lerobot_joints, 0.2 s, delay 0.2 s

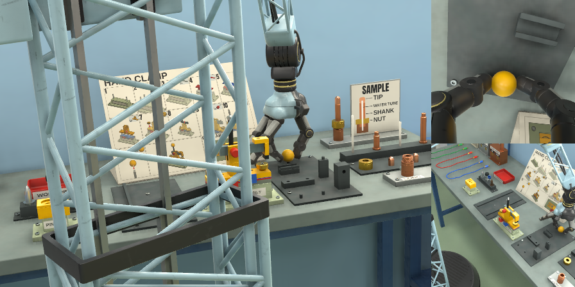R joints 70 84 10 67 -20 31 -129, 389 -694 31, 0 0 -100, 23 97 0, 29, tips 0 -26 176, 30 122 159, 0 26 178, -30 119 162. Torso joints 899. Camera -952 478 585, 79 -55 -28, -59 -81 -7
{"j1.pos": 70.4, "j2.pos": 84.0, "j3.pos": 9.9, "j4.pos": 66.6, "j5.pos": -19.8, "j6.pos": 31.0, "j7.pos": -129.1, "grip.pos": 19, "thumb_x.pos": 0.0, "thumb_y.pos": -26.2, "thumb_z.pos": 175.6, "index_x.pos": 30.3, "index_y.pos": 122.2, "index_z.pos": 158.9, "middle_x.pos": 0.0, "middle_y.pos": 25.9, "middle_z.pos": 177.6, "ring_x.pos": -30.3, "ring_y.pos": 118.7, "ring_z.pos": 162.3, "t1.pos": 898.9}

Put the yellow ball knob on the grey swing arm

{"j1.pos": 70.4, "j2.pos": 82.5, "j3.pos": 10.0, "j4.pos": 68.0, "j5.pos": -19.8, "j6.pos": 31.2, "j7.pos": -128.9, "grip.pos": 9, "thumb_x.pos": 0.0, "thumb_y.pos": -12.2, "thumb_z.pos": 171.0, "index_x.pos": 30.3, "index_y.pos": 109.7, "index_z.pos": 168.5, "middle_x.pos": 0.0, "middle_y.pos": 4.5, "middle_z.pos": 170.2, "ring_x.pos": -30.3, "ring_y.pos": 107.7, "ring_z.pos": 170.4, "t1.pos": 898.9}
